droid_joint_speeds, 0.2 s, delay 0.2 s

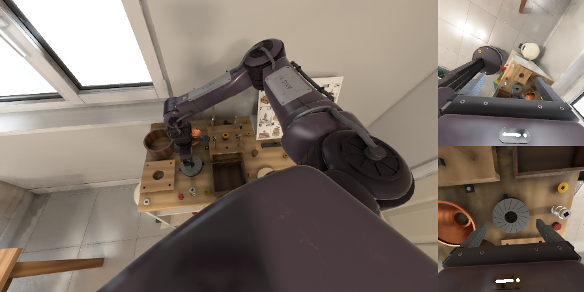R joints 89 33 -118 93 -62 -2 92, 472 -163 84, 0 0 -100, -85 53 1, 110. L joints 163 27 -140 99 -82 58 37, 444 221 522, 0 0 -100, 98 -17 0, 110. Torso joints 869. Base. Head -39 56. Camera 112 -44 717, 43 -35 -83, -63 -78 0

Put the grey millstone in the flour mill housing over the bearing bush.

[-0.01, 0.00, 0.00, -0.01, 0.01, 0.00, -0.01, 0.00, 0.00, -0.02, 0.00, -0.02, 0.00, 0.01, -0.01, 0.00, -0.004, 0.000, 0.000, 0.00, 0.00, 0.00]
